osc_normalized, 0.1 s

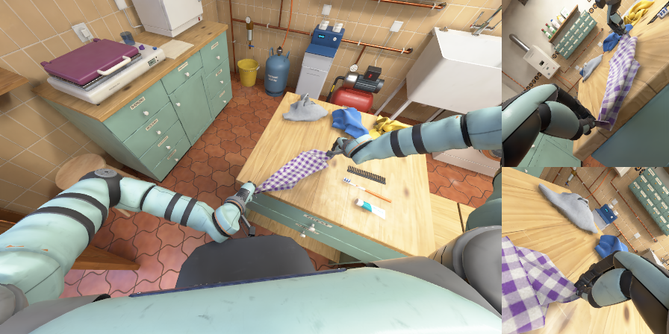R 478 -399 867, 8 -3 -100, 93 -35 9, 0, tips 12 41 102, 18 46 105, 3 46 105. L 342 -40 860, 36 -21 -91, -78 46 -42, 0, tips 14 -42 102, 16 -46 105, 4 -37 101. Base. Head -6 54. Camera 96 -9 1426, 53 -6 -85, -10 -100 1

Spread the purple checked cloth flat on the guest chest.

[0.000, 0.000, 0.000, 0.000, 0.000, 0.000, 1.00, 0.000, 0.000, 0.000, 0.000, 0.000, 0.000, 0.000, 0.000, 0.000, 0.000, 0.000, 0.000, 0.000, 0.000, 0.000, 1.00, 0.000, 0.000, 0.000, 0.000, 0.000, 0.000, 0.000, 0.000, 0.000, 0.000, 0.000, 0.000, 0.000, 0.000]
